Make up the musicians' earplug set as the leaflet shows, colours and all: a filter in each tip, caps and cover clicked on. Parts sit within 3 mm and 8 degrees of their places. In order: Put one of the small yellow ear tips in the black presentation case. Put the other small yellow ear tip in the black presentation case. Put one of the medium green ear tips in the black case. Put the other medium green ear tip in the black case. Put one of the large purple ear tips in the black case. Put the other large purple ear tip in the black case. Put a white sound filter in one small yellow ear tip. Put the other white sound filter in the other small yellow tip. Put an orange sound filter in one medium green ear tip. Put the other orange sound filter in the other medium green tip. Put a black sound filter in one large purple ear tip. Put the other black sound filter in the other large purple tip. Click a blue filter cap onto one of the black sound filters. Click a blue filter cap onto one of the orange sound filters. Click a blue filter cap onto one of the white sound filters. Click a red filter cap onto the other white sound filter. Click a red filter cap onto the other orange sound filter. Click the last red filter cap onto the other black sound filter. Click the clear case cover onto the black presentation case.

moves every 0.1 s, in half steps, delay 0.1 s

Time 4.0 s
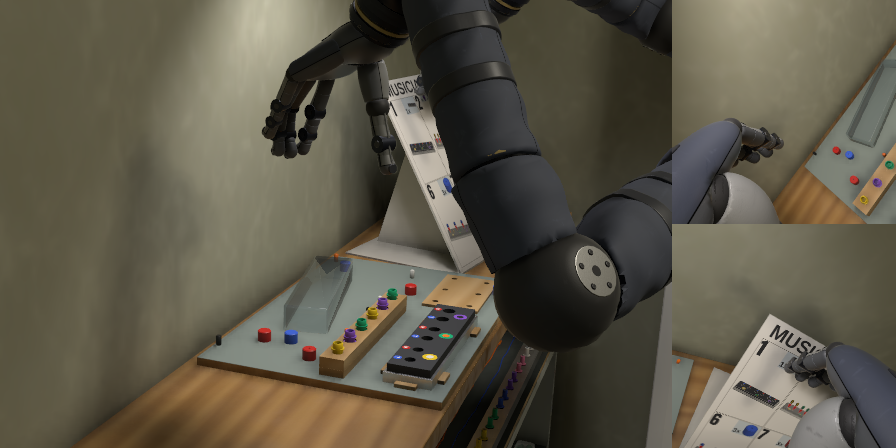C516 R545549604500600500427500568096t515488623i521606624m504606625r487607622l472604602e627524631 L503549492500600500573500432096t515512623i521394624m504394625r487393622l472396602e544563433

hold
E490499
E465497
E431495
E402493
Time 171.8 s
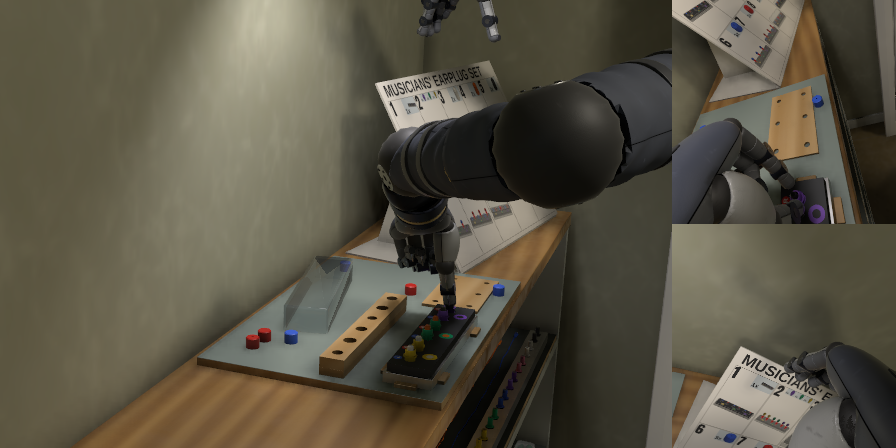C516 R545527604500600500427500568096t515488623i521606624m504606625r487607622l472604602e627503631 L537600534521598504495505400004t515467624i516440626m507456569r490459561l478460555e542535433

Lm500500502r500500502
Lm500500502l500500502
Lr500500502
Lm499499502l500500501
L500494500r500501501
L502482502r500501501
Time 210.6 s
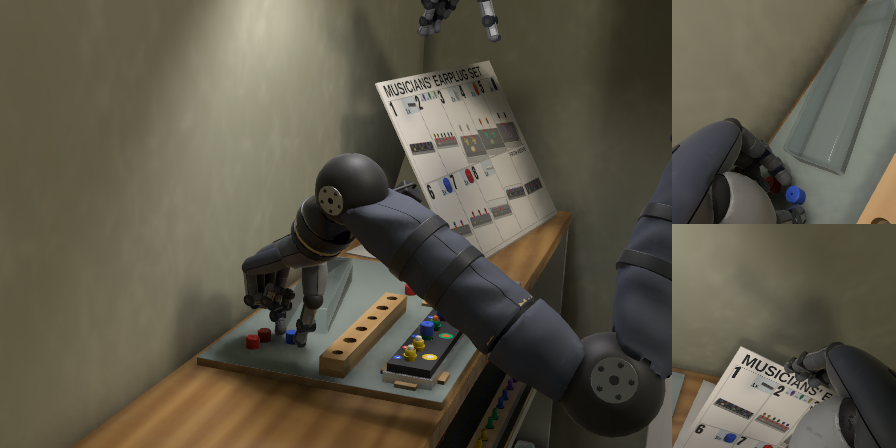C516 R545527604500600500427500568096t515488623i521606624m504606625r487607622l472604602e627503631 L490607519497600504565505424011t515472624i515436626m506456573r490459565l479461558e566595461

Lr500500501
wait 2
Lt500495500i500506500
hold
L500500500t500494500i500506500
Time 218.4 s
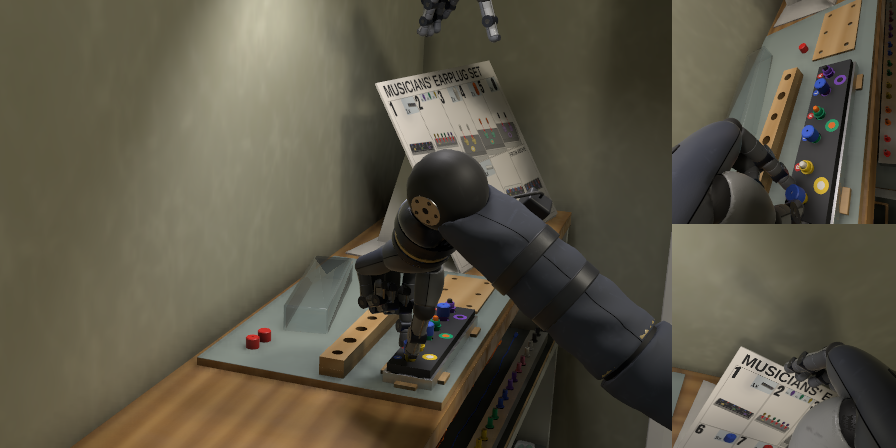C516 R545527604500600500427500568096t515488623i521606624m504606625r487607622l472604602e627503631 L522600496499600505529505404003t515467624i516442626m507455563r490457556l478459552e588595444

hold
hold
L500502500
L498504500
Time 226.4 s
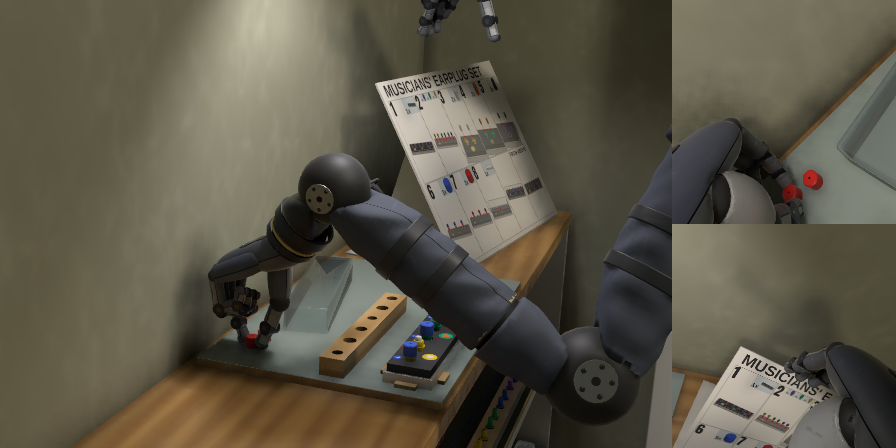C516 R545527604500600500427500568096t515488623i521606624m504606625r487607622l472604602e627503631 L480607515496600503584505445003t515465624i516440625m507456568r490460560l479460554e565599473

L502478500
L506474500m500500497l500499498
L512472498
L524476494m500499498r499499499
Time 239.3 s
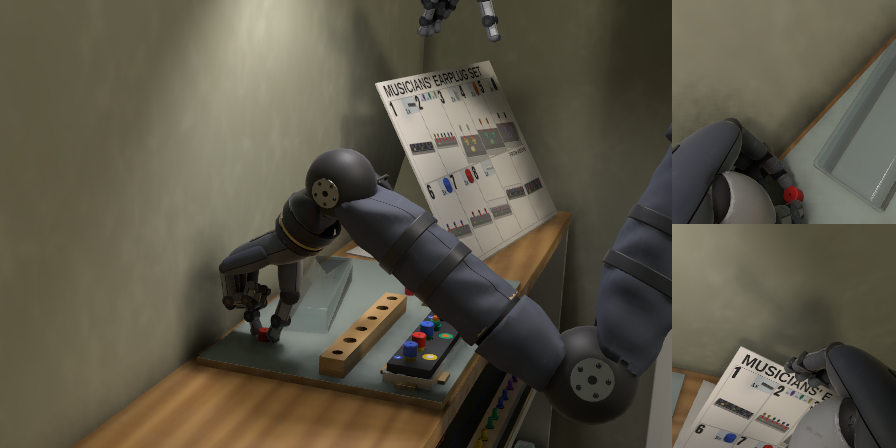C516 R545527604500600500427500568096t515488623i521606624m504606625r487607622l472604602e627503631 L483607520496600503581505441003t515467624i516441625m507457571r490460563l479461557e565599475

Lt501492498m500500497l500500498
Lm500500497r500500497l500500498
L500496500
L500486500m500500497r500499497l500499498
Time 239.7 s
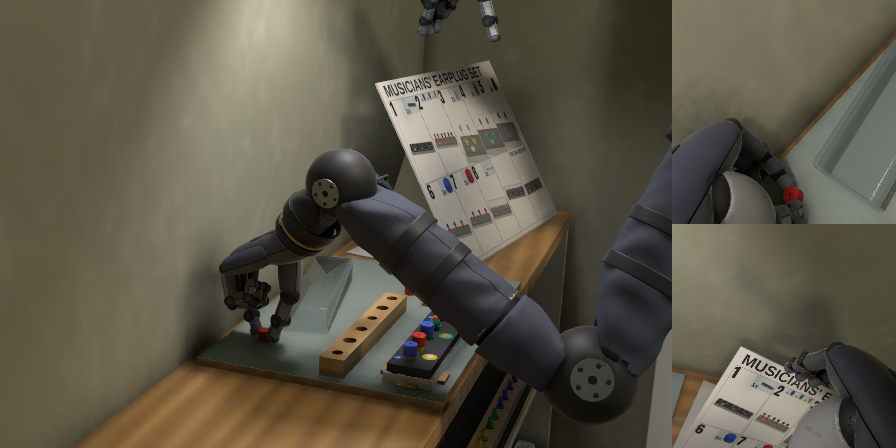C516 R545527604500600500427500568096t515488623i521606624m504606625r487607622l472604602e627503631 L483607520496600503581505441003t515467624i516441625m507456568r490460560l479461554e565599475

L502476500
L504472500m500500497r500499498l500499498
L510472500
L522474500
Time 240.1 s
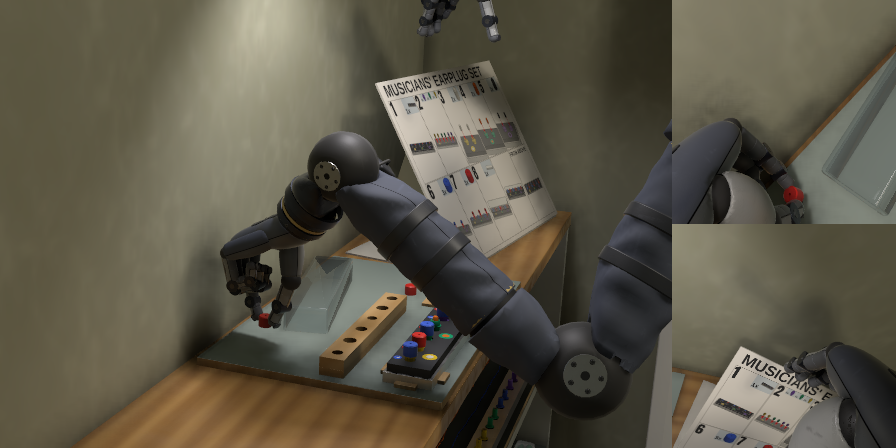C516 R545527604500600500427500568096t515488623i521606624m504606625r487607622l472604602e627503631 L483601520496600503581505441003t515467624i516441625m507456565r490459558l479459552e563598475

L534478499500504500500m500499499r499499499l500499499
L544480499500512500500
L548480497500518500500
L550480497500522500500r500498499
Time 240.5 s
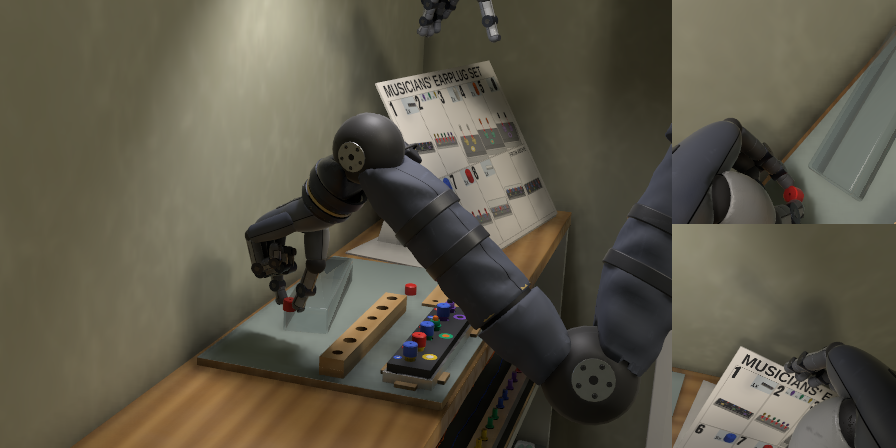C516 R545527604500600500427500568096t515488623i521606624m504606625r487607622l472604602e627503631 L491596520495600503577505436004t515467624i516441625m507455563r490459557l478458551e565599474

L552486499500524498500
L556492499500526498500
L558498497500526498500
L556500497500524500500
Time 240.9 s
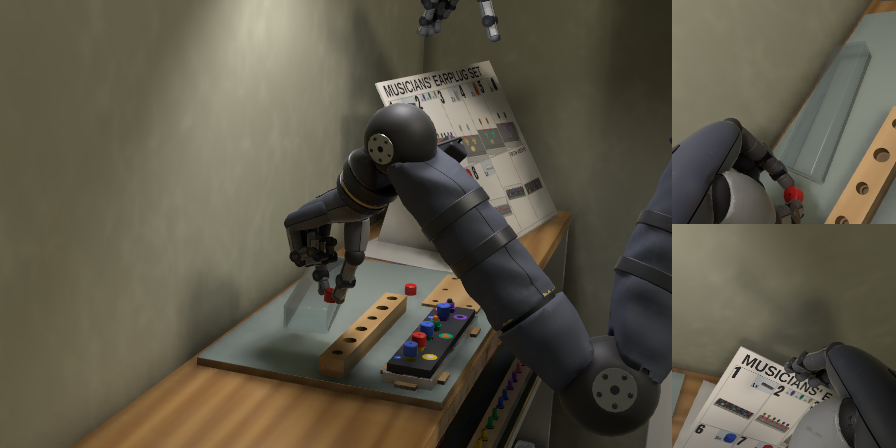C516 R545527604500600500427500568096t515488623i521606624m504606625r487607622l472604602e627503631 L503594520496600504564505423004t515467624i516441625m507455563r490457556l478458551e568600470

L556500497500524500500
L556500497500524498500
L554500497500524498500
L552500497500522498500
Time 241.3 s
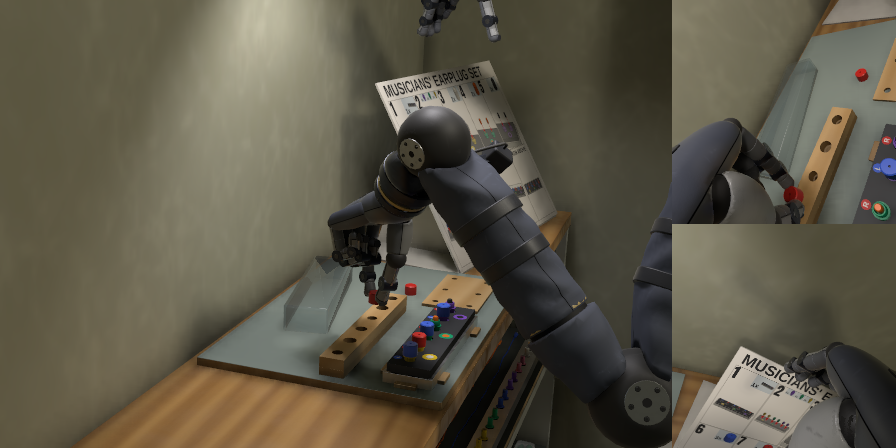C516 R545527604500600500427500568096t515488623i521606624m504606625r487607622l472604602e627503631 L516594519497600504549505413004t515467624i516441625m507455563r490457556l478458551e574601466

L550500499500520500500
L548500499500516500500
L542500497500510498500
L534502497
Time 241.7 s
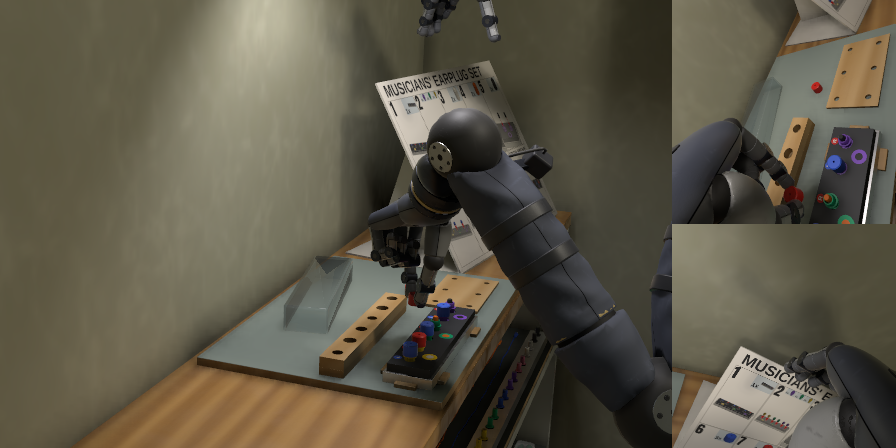C516 R545527604500600500427500568096t515488623i521606624m504606625r487607622l472604602e627503631 L527594519498600505536505407004t515467624i516441625m507455563r490457556l478458551e580602463

L526508499
L516516500
L506516500
L502508500
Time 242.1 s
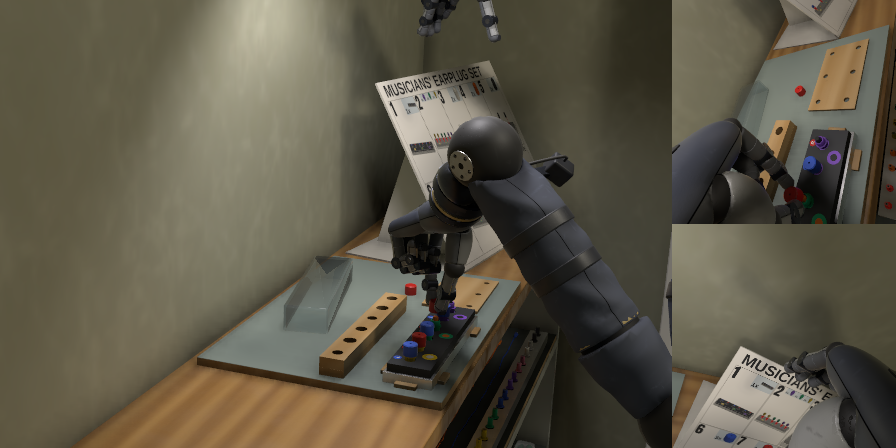C516 R545527604500600500427500568096t515488623i521606624m504606625r487607622l472604602e627503631 L532596518498600504535505407004t515467624i516441625m507455563r490457556l478458551e586603462

hold
L500500500
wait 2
L498502500
L498506500
L500508500
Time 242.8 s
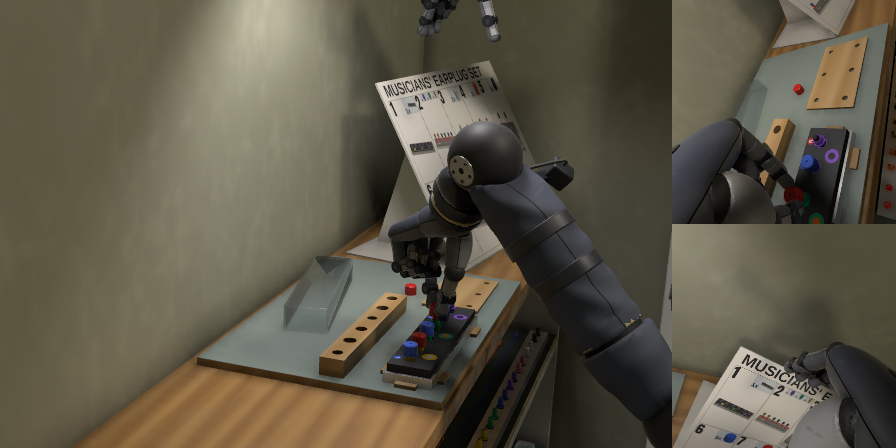C516 R545527604500600500427500568096t515488623i521606624m504606625r487607622l472604602e627503631 L532597518498600504535505407004t515467624i516441625m507455563r490457556l478458551e587604462

L500506500
hold
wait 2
L500502500
L502504500
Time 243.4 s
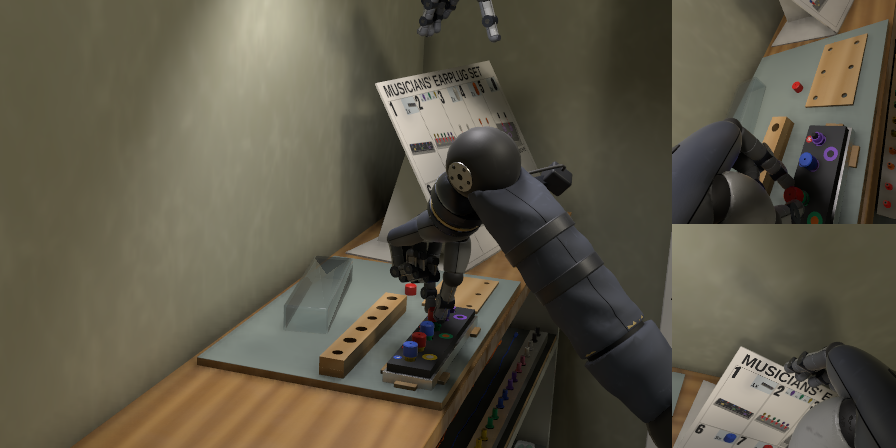C516 R545527604500600500427500568096t515488623i521606624m504606625r487607622l472604602e627503631 L532598518498600504535505407004t515467624i516441625m507455563r490457556l478458551e588604462

L502506500
L500506500
L500506500
L500504500
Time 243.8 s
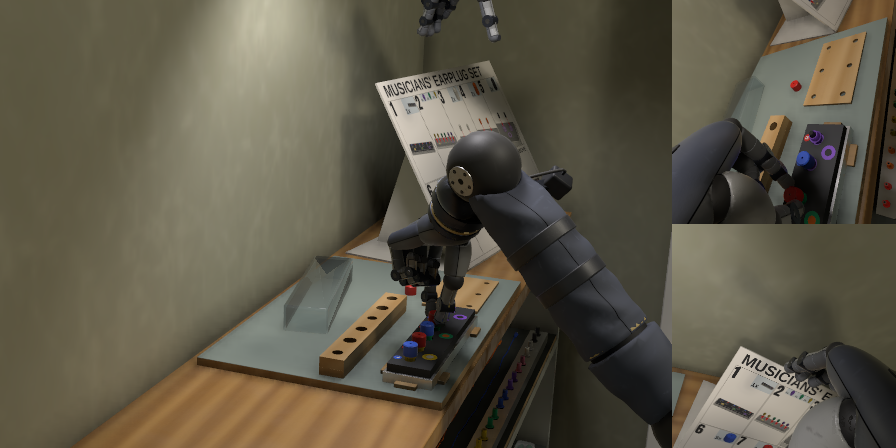C516 R545527604500600500427500568096t515488623i521606624m504606625r487607622l472604602e627503631 L532600518498600505535505407004t515467624i516441625m507455563r490457556l478458551e589604462

L500504500
L500504500
L500504500
hold
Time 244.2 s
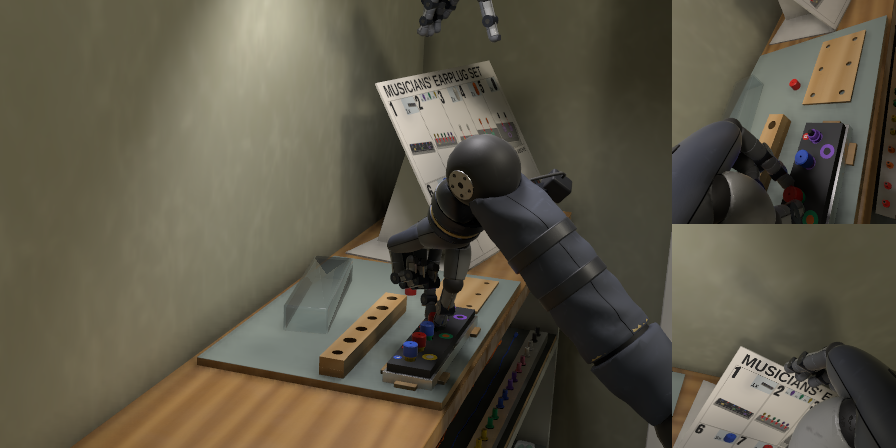C516 R545527604500600500427500568096t515488623i521606624m504606625r487607622l472604602e627503631 L532600518498600505535505407004t515467624i516441625m507455563r490457556l478458551e589604462

Lt501491497
hold
L500502500
hold
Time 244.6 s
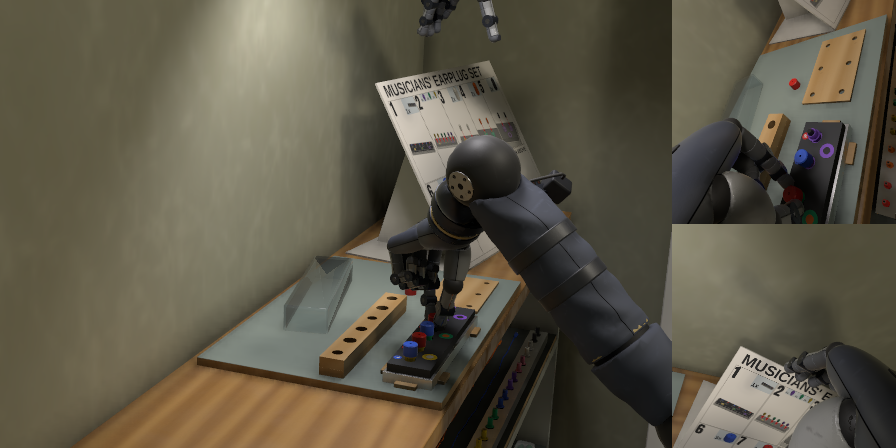C516 R545527604500600500427500568096t515488623i521606624m504606625r487607622l472604602e627503631 L532601518498600504535505407003t515466624i516441625m507455563r490457556l478458551e590604462

hold
L500500500
L500496500
L500494500
L500494500
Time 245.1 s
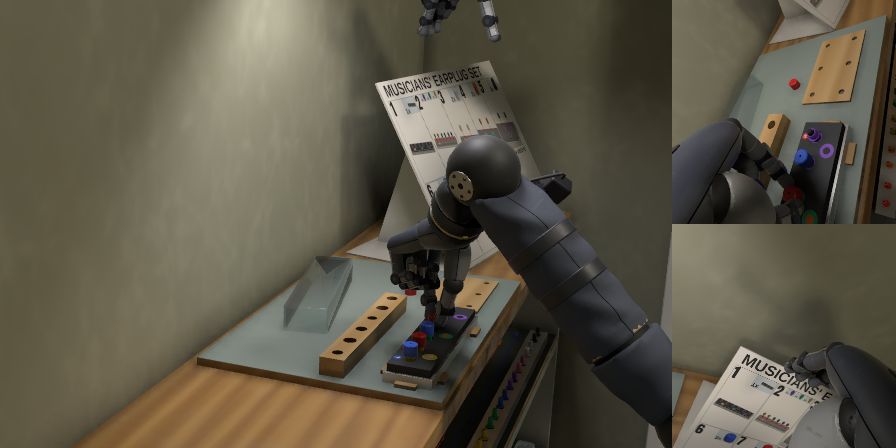C516 R545527604500600500427500568096t515488623i521606624m504606625r487607622l472604602e627503631 L532600518498600504535505407003t515466624i516441625m507455563r490457556l478458551e589604462

hold
hold
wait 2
L500502502
L500504500
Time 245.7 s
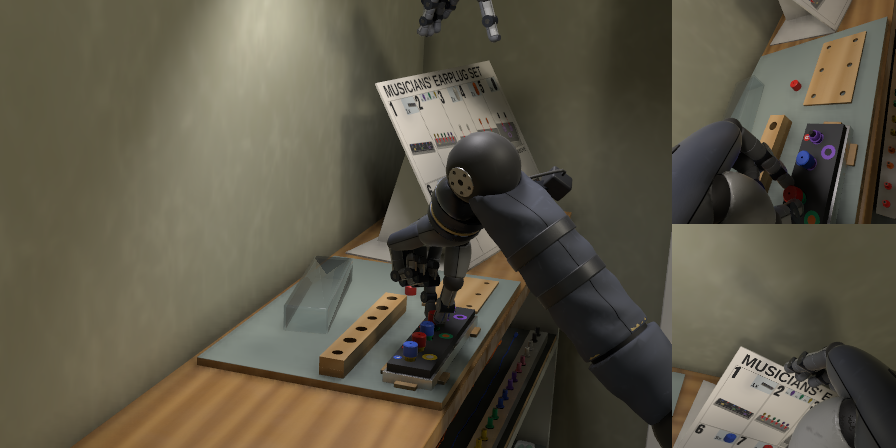C516 R545527604500600500427500568096t515488623i521606624m504606625r487607622l472604602e627503631 L532600518498600504535505407003t515466624i516441625m507455563r490457556l478458551e589604462

L500504500
hold
hold
hold
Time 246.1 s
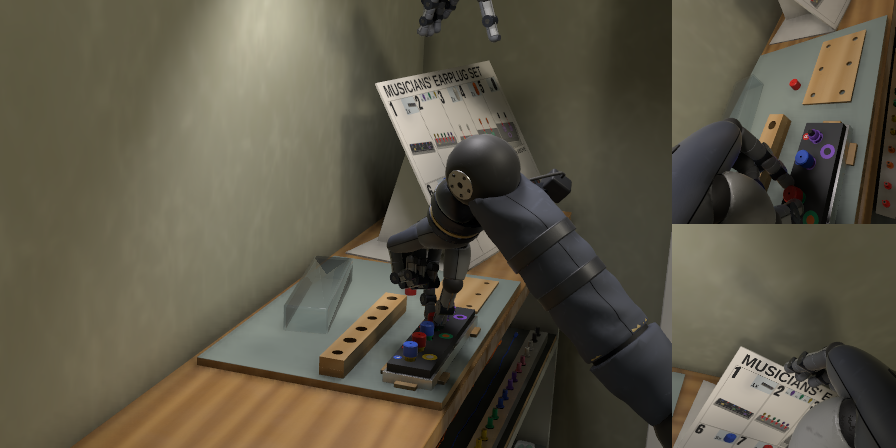C516 R545527604500600500427500568096t515488623i521606624m504606625r487607622l472604602e627503631 L532600519498600504535505407003t515466624i516441625m507455563r490457556l478458551e589604462

Lt500496499i500504499
Lt500501500i500501500
Lt500502500i500499500
Lt500503500i500497500
Lt500503500i500496500
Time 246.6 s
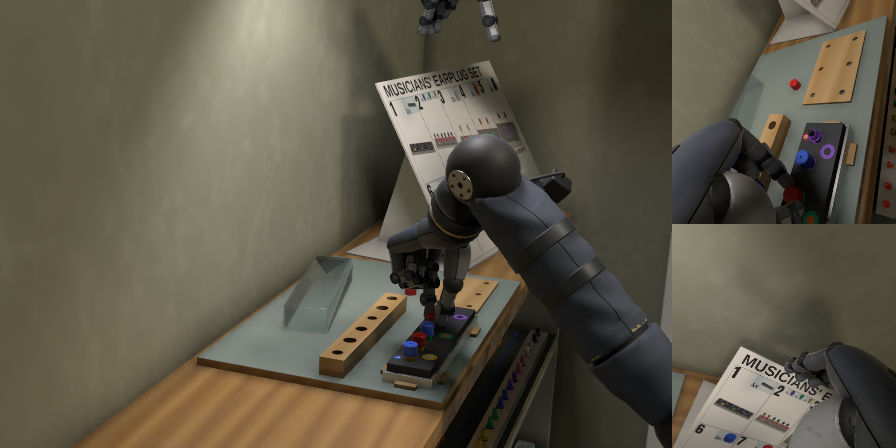C516 R545527604500600500427500568096t515488623i521606624m504606625r487607622l472604602e627503631 L532600519498600504535505407005t515468624i516440626m507455563r490457556l478458551e589604462

Lt500502500
Lm500500502r500502504l500501503
Lt500501500i499498500m500501507r500501503
Lm500500505r500502507l501502506
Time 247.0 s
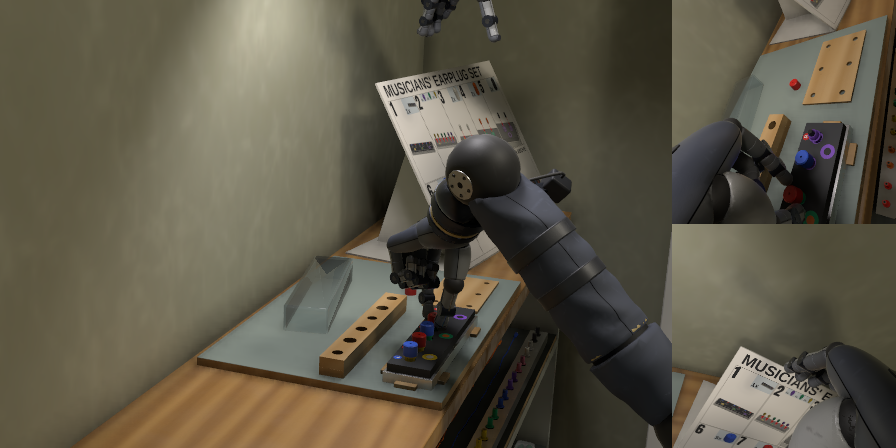C516 R545527604500600500427500568096t515488623i521606624m504606625r487607622l472604602e627503631 L532600519498600504535505407010t515470624i516436626m507455563r490457557l478459551e589604462

Lm499500503
Lm499502504r500500504l500500503
Lm500502504r500500502l500500502
Lm500501504r500500502l500500502
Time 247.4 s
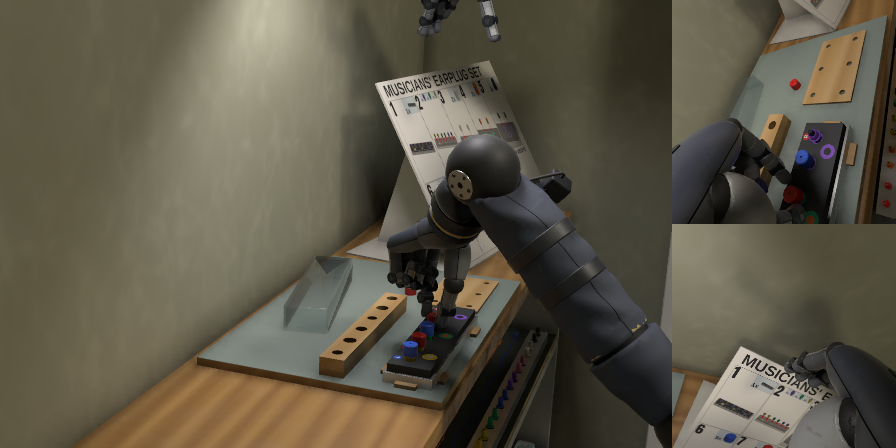C516 R545527604500600500427500568096t515488623i521606624m504606625r487607622l472604602e627503631 L532600519498600504535505407011t515471624i515434626m506456569r490459563l479460557e589604462

L500494500
L500484500
L500476502m500499501r500501501l500500501
L500474506m500499501
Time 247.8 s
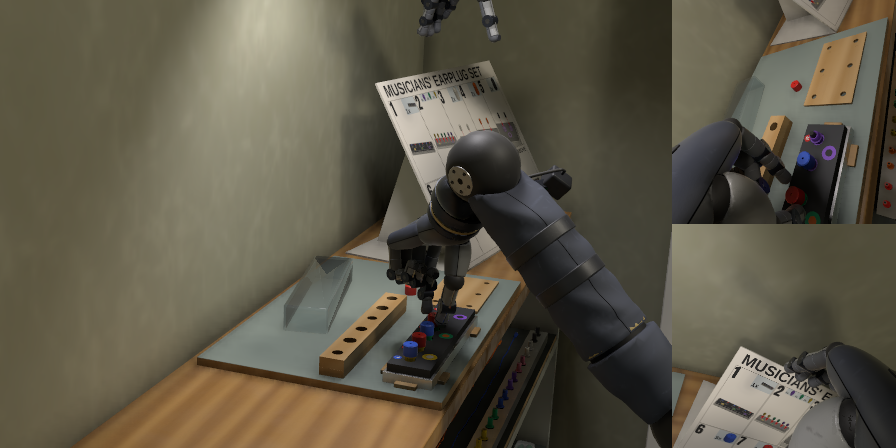C516 R545527604500600500427500568096t515488623i521606624m504606625r487607622l472604602e627503631 L532599519498600504535505407010t515471624i515434626m506458573r490459565l479460559e588604462

L500480520
L499492536m500499501
L497498546500504500500
L497500552500508500500
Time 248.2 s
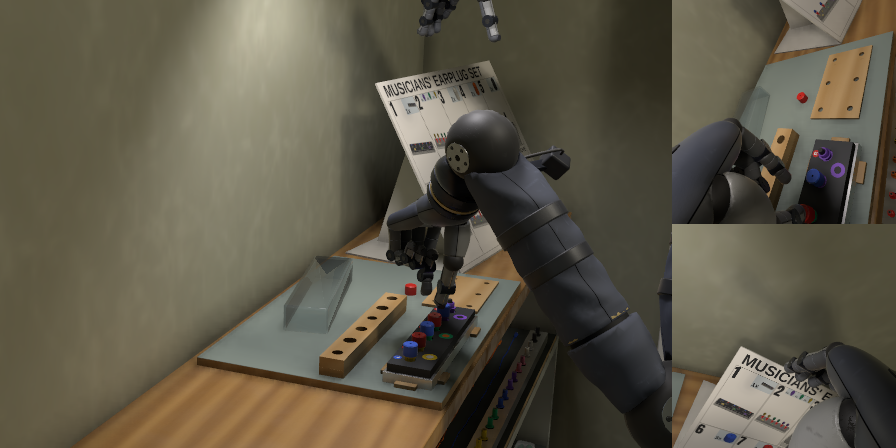C516 R545527604500600500427500568096t515488623i521606624m504606625r487607622l472604602e627503631 L531595523498600504535505407011t515471624i515434626m506457574r490460566l479461560e582603465

L497502554500508500500
L497504556502508500500
L495502558502510500500
L495500558500510500500
